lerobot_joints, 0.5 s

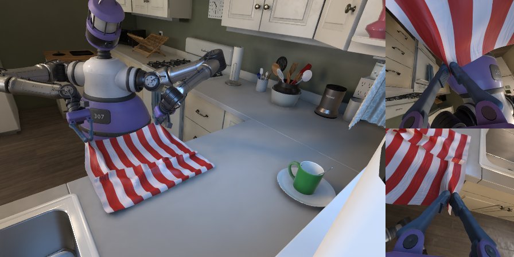R joints 97 16 -97 120 47 -59 -108, 428 98 985, 51 56 -65, 74 -68 0, 1. L joints 19 115 -27 136 139 -80 69, 199 325 979, -41 -42 -81, 71 -71 0, 2. Torso joints 189. Camera 1100 587 1471, -87 -9 -49, -14 99 7
{"right_j1.pos": 97.3, "right_j2.pos": 16.3, "right_j3.pos": -97.3, "right_j4.pos": 119.5, "right_j5.pos": 46.6, "right_j6.pos": -58.5, "right_j7.pos": -107.7, "right_grip.pos": 1, "left_j1.pos": 19.5, "left_j2.pos": 114.8, "left_j3.pos": -26.8, "left_j4.pos": 136.0, "left_j5.pos": 138.9, "left_j6.pos": -80.0, "left_j7.pos": 69.1, "left_grip.pos": 2, "t1.pos": 188.9}

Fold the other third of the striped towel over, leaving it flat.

{"right_j1.pos": 97.2, "right_j2.pos": 16.2, "right_j3.pos": -97.3, "right_j4.pos": 119.5, "right_j5.pos": 46.5, "right_j6.pos": -58.6, "right_j7.pos": -107.7, "right_grip.pos": 1, "left_j1.pos": 19.5, "left_j2.pos": 114.9, "left_j3.pos": -26.8, "left_j4.pos": 136.0, "left_j5.pos": 138.9, "left_j6.pos": -80.0, "left_j7.pos": 69.2, "left_grip.pos": 0, "t1.pos": 188.9}
